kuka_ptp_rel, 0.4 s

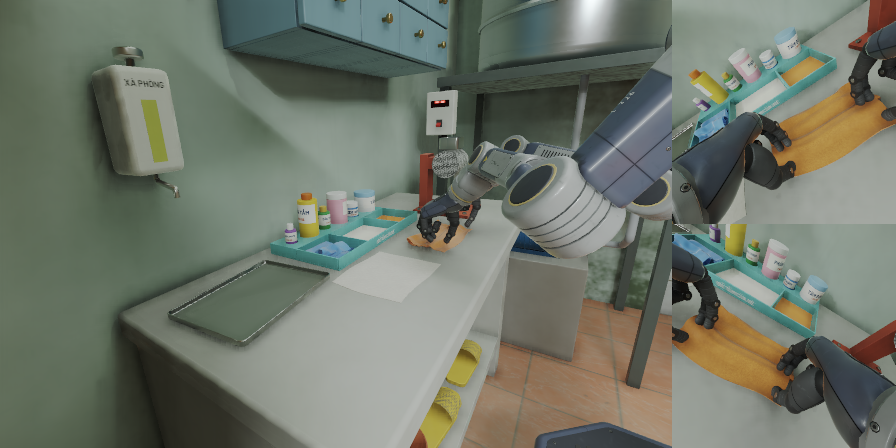R joints -53 20 77 96 7 -69 -26, 504 -203 27, 4 19 -98, 100 1 4, 24, tips 16 28 124, 23 67 125, 6 67 125, -10 40 65, -21 39 59. L joints 17 41 -81 83 10 -63 68, 510 -44 27, 2 -19 -98, -100 6 -3, 22, tips 15 -30 123, 23 -67 125, 6 -67 125, -10 -40 65, -22 -39 59. Torso joints 566. Base. Camera 250 731 312, 58 -76 -29, -81 -59 -5

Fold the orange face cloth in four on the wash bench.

R: PTP_REL {A1 -0.30, A2 -0.89, A3 0.49, A4 -2.23, A5 1.13, A6 2.50, A7 -0.51}
R: GRIP(30.4)
L: PTP_REL {A1 0.07, A2 -0.37, A3 -1.55, A4 -1.85, A5 -0.73, A6 2.12, A7 1.34}
L: GRIP(30.0)
L: SET_thumb({thumb_x -0.9, thumb_y 5.1, thumb_z 1.6})
L: SET_index({index_x 0.9, index_y -3.0, index_z 1.3})
L: SET_middle({middle_x 0.0, middle_y -3.0, middle_z 1.2})
